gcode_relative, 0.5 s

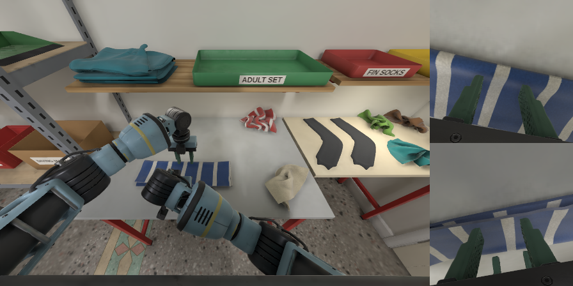R 475 132 799, 52 0 -85, 0 100 0, 46. L 582 131 797, -14 0 -99, 0 -100 0, 45. Base. Head 0 46. Camera 197 0 1306, 70 0 -72, 0 -100 0

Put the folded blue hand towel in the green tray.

T1 G91 G1 X0.8 Y1.1 Z-11.1
T2 G91 G1 X0.3 Y0.1 Z-11.3
